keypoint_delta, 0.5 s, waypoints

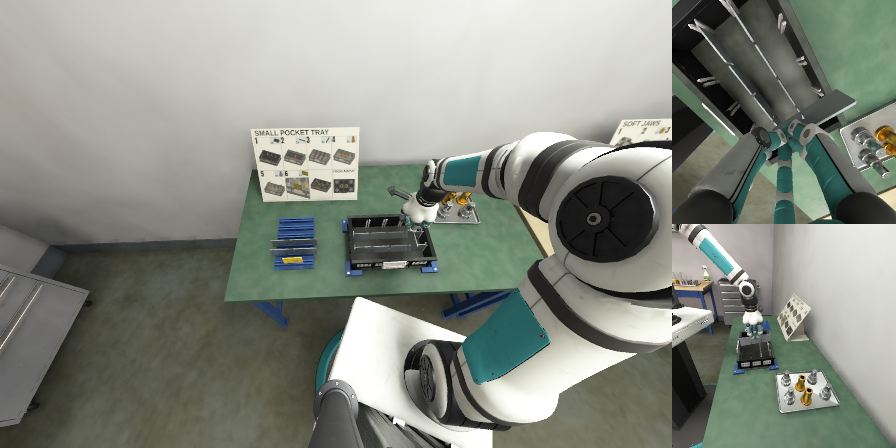R 251 641 406, -1 100 9, 100 0 9, 2, tips 0 -2 145, 10 -2 148, 6 11 146, -6 11 146, -10 -2 148. Base. Camera 799, 0 85 53, 100 0 0

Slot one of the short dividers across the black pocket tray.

R510515499489501499517500499t500518487i468510473m487475480r513475480l530509475 B500500500
